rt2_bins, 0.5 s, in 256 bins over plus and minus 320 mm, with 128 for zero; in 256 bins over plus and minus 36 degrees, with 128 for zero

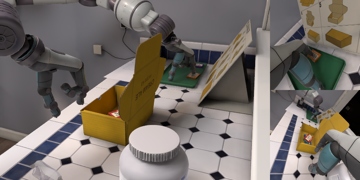R 737 -104 166, 3 8 -100, 33 94 8, 31, tips 21 22 154, 22 93 154, 9 54 93. L 844 573 30, 0 0 -100, -49 -87 0, 85, tips 21 13 152, 21 -129 153, 9 -54 93. Base. Camera 1149 -580 474, -39 82 -41, 90 43 0

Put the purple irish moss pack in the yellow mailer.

0 128 128 128 128 128 128 189 128 128 128 128 128 128 128 128 128 123 128 128 128 128 128 73 128 128 128 128 128 128 128 128 128 128 128 128
